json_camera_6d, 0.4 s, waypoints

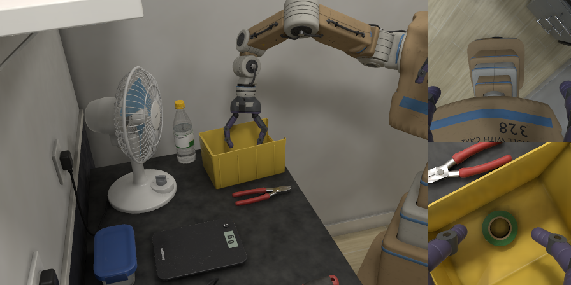R 94 5 1373, -1 99 16, -97 -5 23, 70, tips 0 -44 146, 0 43 146. L 544 -135 1010, 8 86 51, -84 -22 50, 126, tips 0 75 146, 0 -74 147. Camera 1565, -8 -86 -51
{"right": {"position": [0.094, 0.005, 1.373], "rotation": [-0.239, 0.155, -0.958, -0.971, -0.048, 0.235], "gripper": 0.070, "thumb": [0.000, -0.044, 0.146], "index": [0.000, 0.043, 0.146]}, "left": {"position": [0.544, -0.135, 1.010], "rotation": [-0.541, 0.469, -0.698, -0.837, -0.219, 0.502], "gripper": 0.126, "thumb": [0.000, 0.075, 0.146], "index": [0.000, -0.074, 0.147]}}

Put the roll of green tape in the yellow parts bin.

{"right": {"position": [0.108, -0.074, 1.331], "rotation": [-0.239, 0.157, -0.958, -0.971, -0.043, 0.236], "gripper": 0.070, "thumb": [0.000, -0.044, 0.146], "index": [0.000, 0.043, 0.146]}, "left": {"position": [0.544, -0.135, 1.010], "rotation": [-0.541, 0.467, -0.699, -0.837, -0.220, 0.501], "gripper": 0.126, "thumb": [0.000, 0.075, 0.146], "index": [0.000, -0.074, 0.147]}}
